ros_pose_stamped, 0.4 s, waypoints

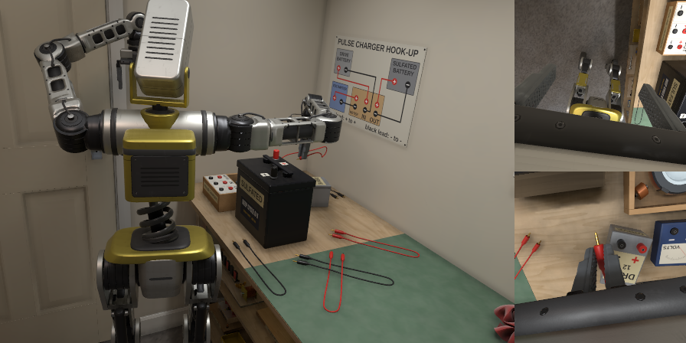R 386 -542 239, -4 10 -99, 93 36 0, 11. L 397 72 484, 0 0 -100, 0 -100 0, 110. Base. Camera -1110 -7 754, 91 -22 -35, -20 -98 7
right_pose: {position: {x: 0.3861, y: -0.5421, z: 0.2391}, orientation: {x: -0.565, y: -0.823, z: -0.032, w: 0.046}}
right_gripper: {position: 0.0114}
left_pose: {position: {x: 0.3966, y: 0.0718, z: 0.4837}, orientation: {x: -1.000, y: 0.000, z: 0.000, w: 0.000}}
left_gripper: {position: 0.1100}
base: {forward: 0.0000, left: 0.0000, turn_left: 0.000}

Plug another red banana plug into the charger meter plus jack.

right_pose: {position: {x: 0.5138, y: -0.4510, z: 0.2558}, orientation: {x: -0.562, y: -0.818, z: 0.073, w: -0.101}}
right_gripper: {position: 0.0004}
left_pose: {position: {x: 0.3968, y: 0.0719, z: 0.4836}, orientation: {x: -1.000, y: 0.000, z: 0.000, w: 0.000}}
